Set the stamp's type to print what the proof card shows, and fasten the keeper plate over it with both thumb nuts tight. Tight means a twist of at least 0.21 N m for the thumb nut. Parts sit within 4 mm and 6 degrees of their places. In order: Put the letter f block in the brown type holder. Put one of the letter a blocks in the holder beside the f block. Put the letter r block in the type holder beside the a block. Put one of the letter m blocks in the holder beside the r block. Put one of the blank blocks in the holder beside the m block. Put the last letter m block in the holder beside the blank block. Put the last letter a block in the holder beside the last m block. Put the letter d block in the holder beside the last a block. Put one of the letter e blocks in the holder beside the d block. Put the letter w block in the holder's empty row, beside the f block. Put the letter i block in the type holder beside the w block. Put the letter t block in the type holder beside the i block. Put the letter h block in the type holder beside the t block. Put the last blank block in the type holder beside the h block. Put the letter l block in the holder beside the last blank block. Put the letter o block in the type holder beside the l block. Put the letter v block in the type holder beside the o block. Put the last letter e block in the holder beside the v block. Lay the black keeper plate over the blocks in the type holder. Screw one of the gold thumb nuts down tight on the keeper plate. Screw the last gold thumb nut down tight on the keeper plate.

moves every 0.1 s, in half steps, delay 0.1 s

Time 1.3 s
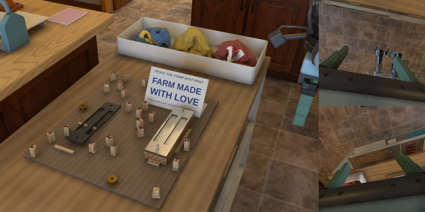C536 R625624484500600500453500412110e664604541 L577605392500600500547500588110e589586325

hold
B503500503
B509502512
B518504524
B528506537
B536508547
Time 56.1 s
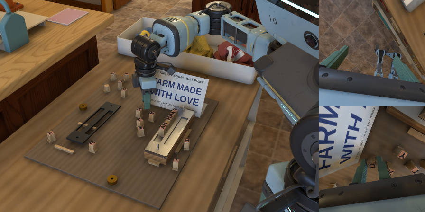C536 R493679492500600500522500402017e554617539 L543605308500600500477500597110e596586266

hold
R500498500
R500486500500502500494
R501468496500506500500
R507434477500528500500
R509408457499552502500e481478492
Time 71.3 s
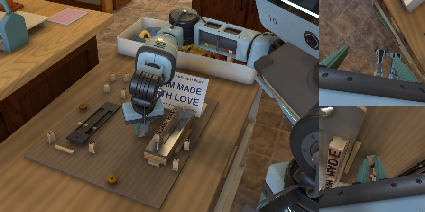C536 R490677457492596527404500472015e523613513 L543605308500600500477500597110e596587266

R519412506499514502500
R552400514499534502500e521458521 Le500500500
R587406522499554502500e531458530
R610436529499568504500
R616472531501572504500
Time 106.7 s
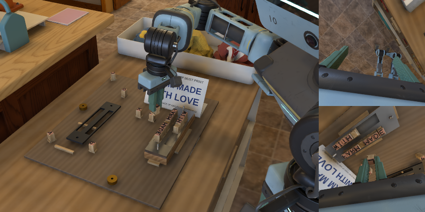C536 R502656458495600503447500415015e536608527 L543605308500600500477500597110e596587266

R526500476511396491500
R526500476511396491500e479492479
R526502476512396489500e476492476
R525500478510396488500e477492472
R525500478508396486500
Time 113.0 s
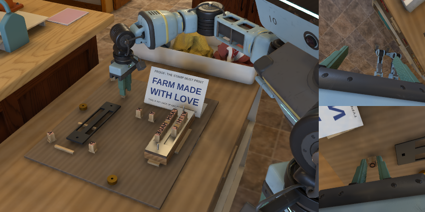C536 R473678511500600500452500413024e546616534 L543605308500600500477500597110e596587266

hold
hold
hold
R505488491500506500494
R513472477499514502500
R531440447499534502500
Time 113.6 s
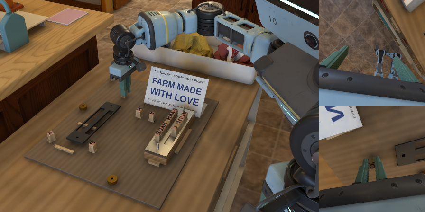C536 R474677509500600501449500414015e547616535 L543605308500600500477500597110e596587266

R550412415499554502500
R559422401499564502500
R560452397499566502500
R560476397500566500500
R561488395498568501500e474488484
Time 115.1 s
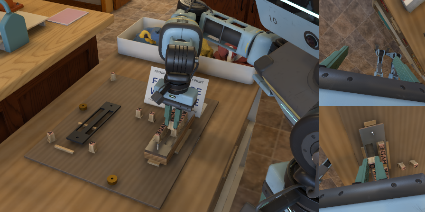C536 R513660443495600503409494542015e528607518 L543605308500600500477500597110e596586266

R499536502
R499542504
R501536502
R502522501
hold
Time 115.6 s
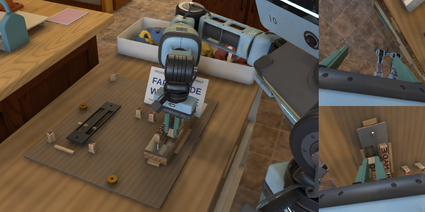C536 R513669444495600503409494542015e528611518 L543605308500600500477500597110e596587266

hold
R499502502
R499504504
R499506504
R501506502
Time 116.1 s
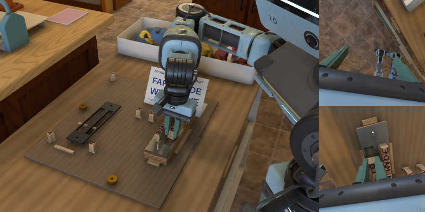C536 R513670444494600503409494542015e528612519 L543605308500600500477500597110e596587266

R504506501
R506506502
R505510504497500495500
R500510506497500491500
R498508506497500491500
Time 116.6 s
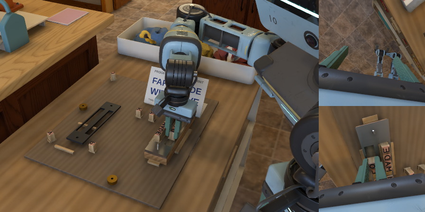C536 R514671445498600501409497542015e529613520 L543605308500600500477500597110e596587266

R499506504497500495500
R499506504
hold
hold
R500500500500500500500
hold
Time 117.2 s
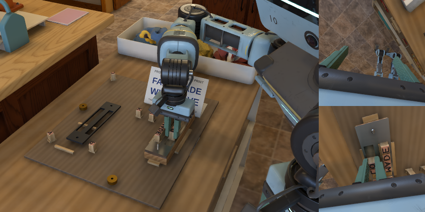C536 R513672445500600500409500542015e530613521 L543605308500600500477500597110e596587266

hold
hold
R498500499500500500514
R498500499500500500510
R500500500
hold
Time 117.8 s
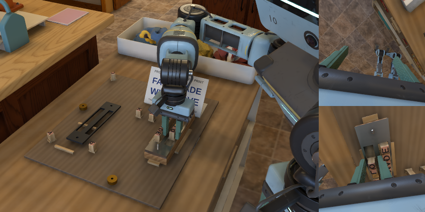C536 R513672445500600500409500542025e530613521 L543605308500600500477500597110e596587266

R499496502
R499486502
R499474502
R499462502
R500462500
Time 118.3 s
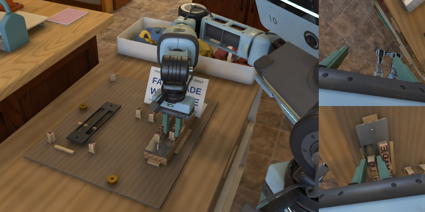C536 R513669446500600500409500542025e530612521 L543605308500600500477500597110e596587266

R494478500502498501500
R473496500504490501500
R435502501507476504500
R401504504512464508500e472492467
R377502505514454508500
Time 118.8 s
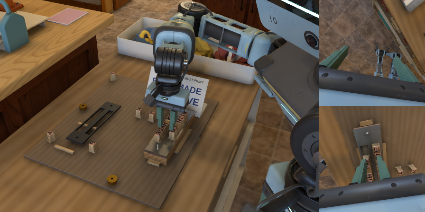C536 R504664446497600503405496530025e526610517 L543605308500600500477500597110e597586266

R363500505516450509500
R358500506519448508500
R358498506521448508500e461490436
R359496504521450508500e464488433
R360494506521450506500e465492427
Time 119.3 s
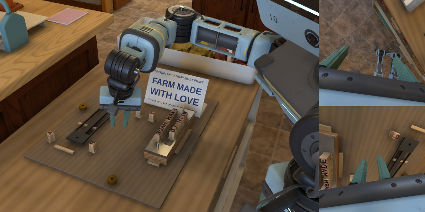C536 R467664448487598516402490483025e516608501 L543606308500600500477500597110e596587266

R365496506522452504500e464498416
R371502507522454502500e470500412
R390514505520462502500
R405524503516468503500
R418534503514472502500
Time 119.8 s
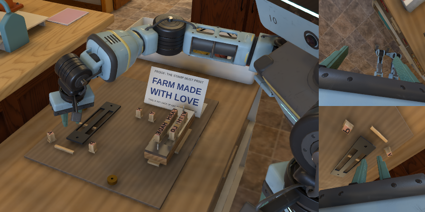C536 R434665449478594527417496445025e508610477 L543605308500600500477500597110e596586266

R439532503512478502500
R462526501510486503500
R483516501
hold
hold
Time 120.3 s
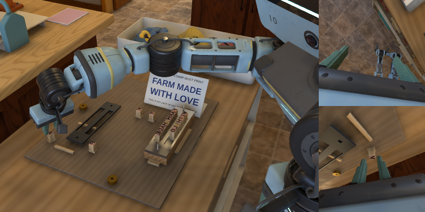C536 R422671450473591531425500433025e507615466 L543605308500600500477500597110e596586266

R498500499
hold
hold
hold
R500502500
R501512498
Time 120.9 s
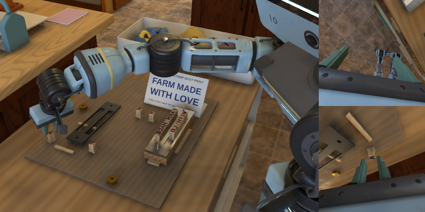C536 R422672450473591531425500433025e507615466 L543605308500600500477500597110e596586266

R499522498500502500500
R499526498
R499524498
R498518499
R500512500500500500485
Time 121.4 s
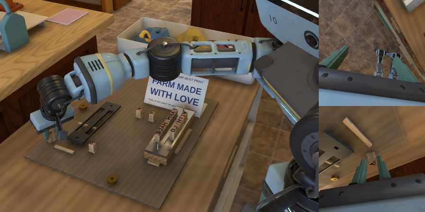C536 R422677450473591531425500434025e507618464 L543605308500600500477500597110e596586266

hold
hold
hold
R502498501500502500500
R513486500498506499494
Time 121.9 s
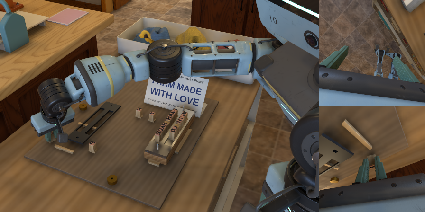C536 R422678450473591531424500435015e507619464 L543605308500600500477500597110e596586266

R528468498498510499500
R555448498496520499500
R577432494494528498500
R592430492494534498500
R614446490495542496500
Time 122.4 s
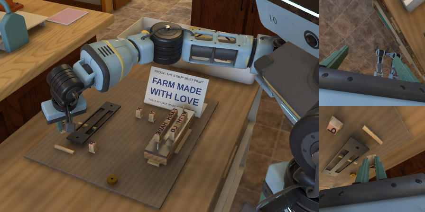C536 R438664448479592532413497451015e509609480 L543605308500600500477500597110e596586266

R631464489497548497500
R639482489499552498500
R639496487498552499500e515478542
R640504485500552500500e517456526
R641504484502554499500e514458517
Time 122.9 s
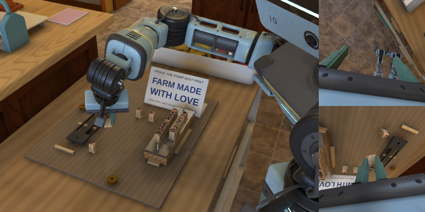C536 R474659444494593536400495495015e513601493 L543605308500600500477500597110e596587266

R641504484502554499500e511462505
R636504484504552499500e508472502
R624504485506546500500e503484497
R602500487504538499500
R562500494502524499500
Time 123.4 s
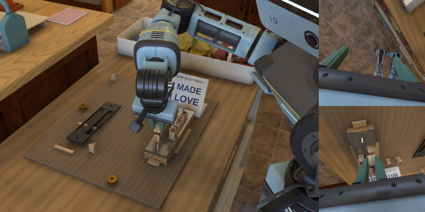C536 R508660440509592539407493537015e515595494 L543605308500600500477500597110e596587266

R526504497502512499500
R507524498
R501540498
R500540500
R500530500
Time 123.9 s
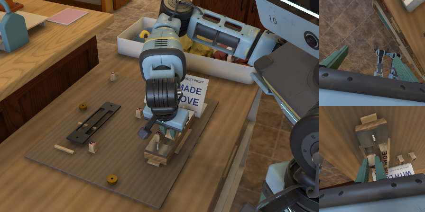C536 R511666440512591540409494542015e514597493 L543605308500600500477500597110e596587266

R500516500
hold
hold
R499502502
R501504504
R503504503
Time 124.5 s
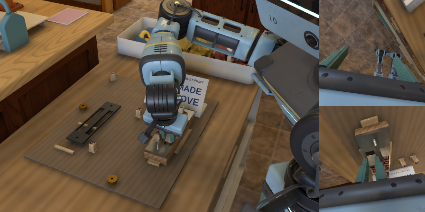C536 R511669440512591540409493542015e514600493 L543605308500600500477500597110e596587266

R506502500
R503504503497500495500
R500508506497500491500
R498508506497500491500
R497506503497500495500
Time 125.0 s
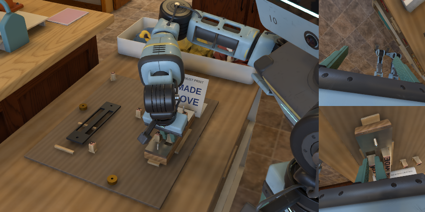C536 R512670441516591538409498542015e514601494 L543605308500600500477500597110e596587266

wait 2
R500500500
hold
R500500500500500500515
R500500500500500500510
hold
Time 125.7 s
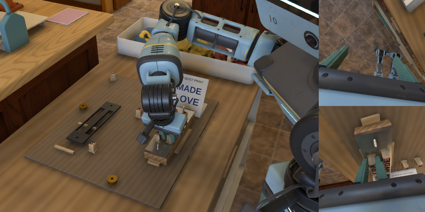C536 R512671442517591537409500542025e514602495 L543605308500600500477500597110e596587266

hold
R500498500
R500486500
R500468500
R499448502500502500500e509468505
R496440507499506502500
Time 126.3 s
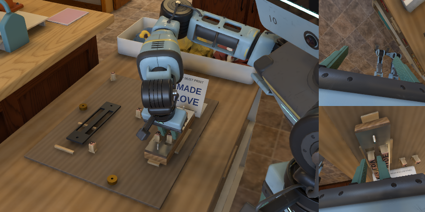C536 R512664442517591537410500543025e515598496 L543605308500600500477500597110e596586266

R483456528500520508500
R468482557501536517500
R453498586501554525500
R443500608500568529500
R440500618498576529500e565518590
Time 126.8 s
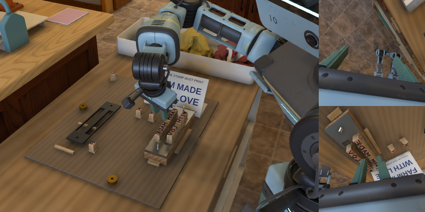C536 R502659460514594530435486574025e525598513 L543605308500600500477500597110e596586266

R437500619498578529500e564516578
R435502618498578527500e558520563
R436502617497576524500
R437502615497578524500
R437502613496580522500
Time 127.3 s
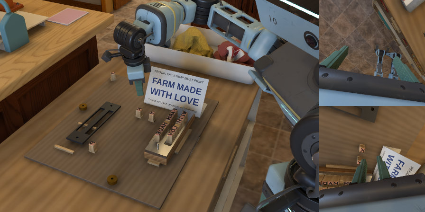C536 R485659492509598518507481598025e541604530 L543605308500600500477500597110e596587266

R437500615494580519500
R436500617495578517500e514506510
R434506616493578517500e498500499
R434514616492580514500e484498489
R442534604493572510500e472506481
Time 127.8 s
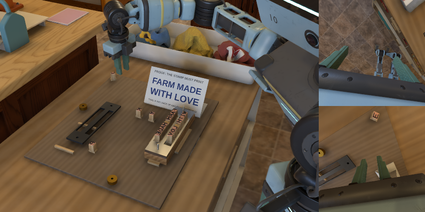C536 R468661524504600506575494566025e542606531 L543605308500600500477500597110e596587266

R448552591493562508500
R455554572494548507500
R469542547496532505500
R481526521499516504500
hold
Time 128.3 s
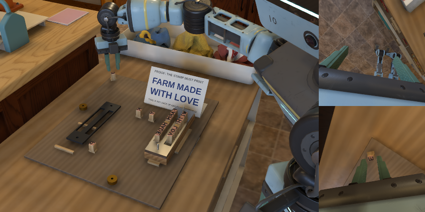C536 R459672541500600500595500532025e534610525 L543605308500600500477500597110e596587266

hold
hold
hold
hold
R500512500500504500500
R502522501500506500500
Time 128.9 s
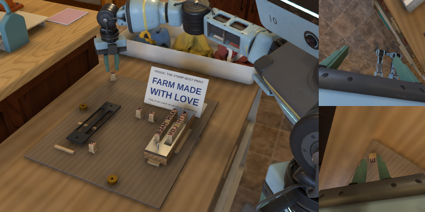C536 R458672541500600500595500532025e534610525 L543605308500600500477500597110e596587266

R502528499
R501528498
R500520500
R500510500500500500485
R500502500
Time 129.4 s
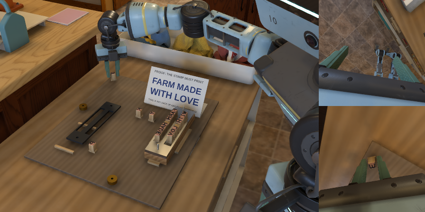C536 R459679541500600500595500530025e534613525 L543605308500600500477500597110e596587266

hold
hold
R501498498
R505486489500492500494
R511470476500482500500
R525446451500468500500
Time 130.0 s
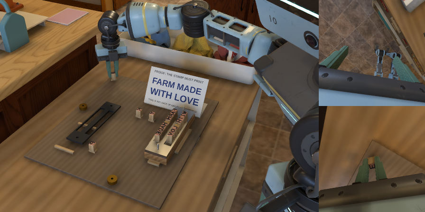C536 R459678540500600500595500532015e534612526 L543605308500600500477500597110e596587266

R536426429500456500500
R545416413500444500500
R554412397500432500500
R558422384502424501500
R558454382502420501500
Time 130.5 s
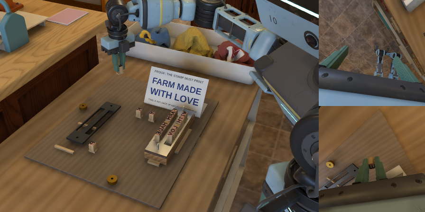C536 R471656517498600501566501575015e547607535 L543605308500600500477500597110e596587266

R558482384502418499500
R556496381502420499500
R555498379501420498500
R559500380501420498500
R561500378502418499500e470480476
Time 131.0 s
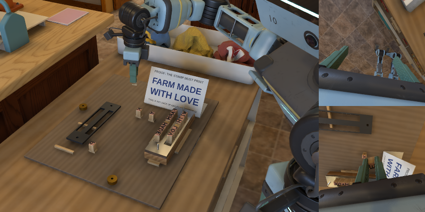C536 R486651484496600502496498600015e545606533 L543605308500600500477500597110e596587266

R558500375502418499500e456472464
R557500373502420499500e447470453
R558502375502420499500e441472440
R556500381504422499500e438474434
R552500395502430499500e445472431
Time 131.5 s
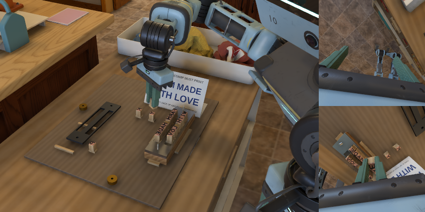C536 R500651455495600502434495575015e535600524 L543605308500600500477500597110e596587266

R544506417503446497500
R524522453501470498500
R511544478498488499500
R502570492
R499576496500500500500
